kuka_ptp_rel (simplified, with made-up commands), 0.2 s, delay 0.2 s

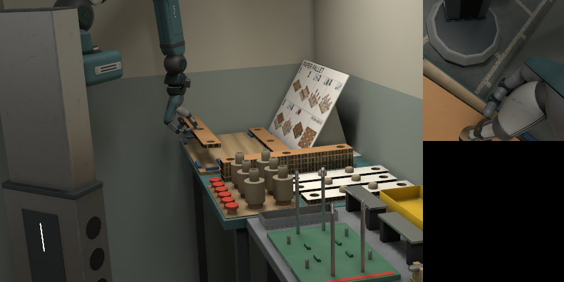R joints 13 55 119 8 -140, 424 -117 68, 33 -47 -82, -51 64 -58, 10, tips 17 13 127, 20 37 110, 5 40 64. Torso joints 868. Base. Camera -1253 -1202 563, 83 49 -25, 50 -87 -6

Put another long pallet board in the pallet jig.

PTP_REL {A1 0.09, A2 1.11, A3 -0.78, A4 -0.32, A5 -0.09}
GRIP(0.0)
